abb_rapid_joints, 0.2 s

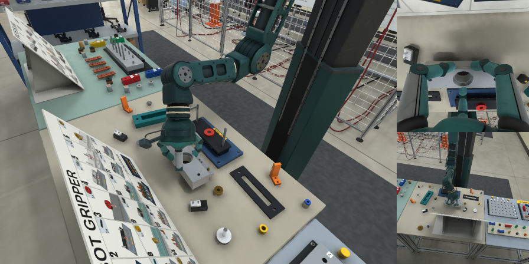R joints -29 12 88 34 -77 122, 411 249 55, 1 0 -100, -8 -100 0, 53, tips 0 -25 147, 22 13 148, -46 27 152. Torso joints 768. Base. Camera 433 659 551, -13 -72 -68, -99 14 4
MoveAbsJ [-28.7,12.0,87.7,33.5,-77.1,121.9], vmax, fine, tool0;
g_MoveTo 52.9;
Set_thumb [0.0,-25.3,147.3];
Set_index [22.3,12.9,148.4];
Set_middle [-46.0,26.6,152.5];
Set_torso [768.3];
Set_base [0.0,0.0,0.0];

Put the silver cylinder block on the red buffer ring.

MoveAbsJ [-28.7,12.3,89.3,33.2,-79.0,123.2], vmax, fine, tool0;
g_MoveTo 38.1;
Set_thumb [0.0,-9.9,139.8];
Set_index [-2.2,-1.2,133.2];
Set_middle [4.1,-1.8,129.6];
Set_base [-0.1,0.0,0.0];
